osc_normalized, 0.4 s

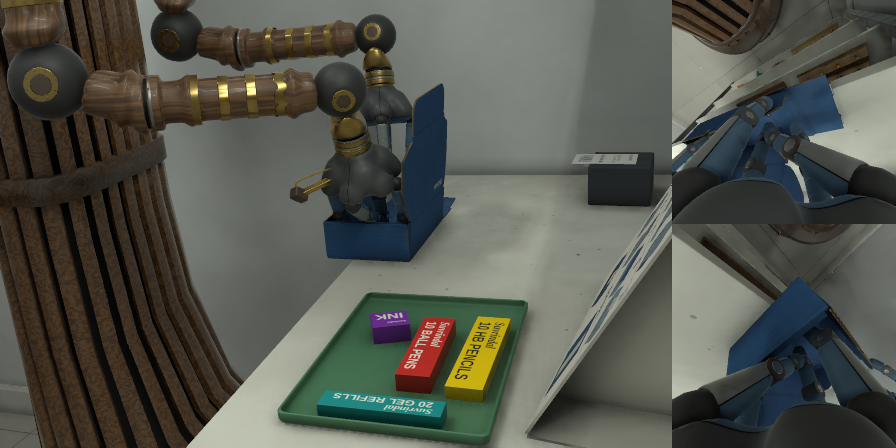R 440 32 829, 1 35 -94, 3 94 35, 0, tips 0 28 160, 31 5 188, -1 37 191, -34 4 188. L 394 278 863, 9 -26 -96, -23 94 -27, 0, tips 0 -27 161, 32 -5 189, -1 -35 190, -32 -4 190. Base. Camera 837 -1153 1254, -35 89 -30, 94 34 -9

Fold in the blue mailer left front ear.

[0.003, 0.003, -0.001, 0.000, 0.000, 0.000, 1.00, 0.000, 0.000, 0.000, 0.001, 0.004, 0.001, 0.000, 0.000, 0.000, 0.024, -0.001, 0.004, 0.309, -0.242, -0.025, -0.062, -0.108, -0.370, 1.00, 0.000, 0.000, 0.000, 0.000, 0.000, 0.000, 0.000, 0.000, 0.000, 0.000, 0.000, 0.000, 0.000, 0.000, 0.000]
